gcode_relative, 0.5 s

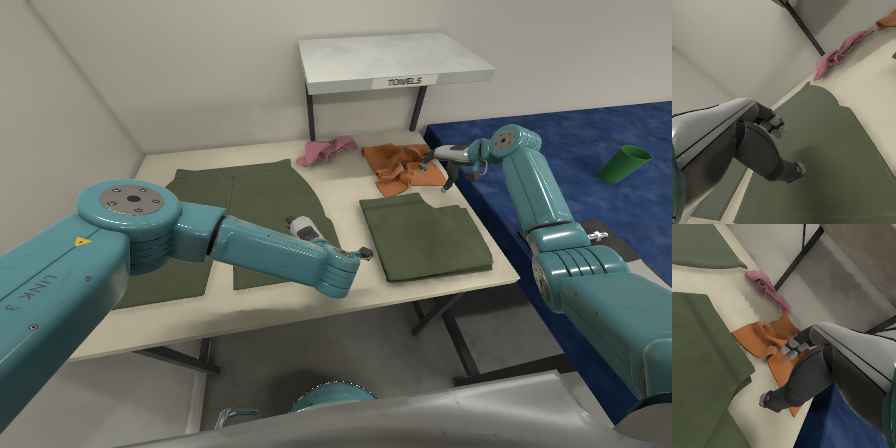R 630 -366 88, 11 6 -99, 91 41 13, 71, tips 15 5 124, 21 91 125, 4 91 125. L 487 24 55, 36 16 -92, -83 -39 -39, 55, tips 15 -13 125, 21 -82 126, 4 -84 125. Base. Head -8 52. Camera 143 -10 556, 61 -8 -79, -14 -99 0

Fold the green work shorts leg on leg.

T1 G91 G1 X5.9 Y1.2 Z-0.2 A0.0 B-0.2 C0.0 S74.4
T2 G91 G1 X2.9 Y-1.1 Z-1.5 A0.6 B-0.4 C-0.7 S55.6
T2 M100 (middle) 0.0 1.2 0.0
